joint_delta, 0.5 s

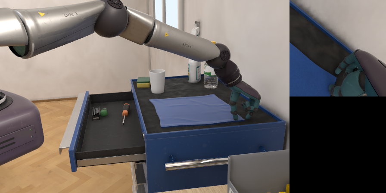R joints 1 86 -49 41 42 35 19, 767 -245 78, -4 4 -100, 71 -70 -5, 15, tips 15 25 124, 15 68 125, 6 43 75, -10 40 66, -21 39 60. Torso joints 879. Camera -91 -523 445, 74 60 -32, 62 -78 -4

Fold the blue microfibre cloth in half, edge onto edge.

R502509500493499497505501t500499500i499501500m500500500r500500500l500500500
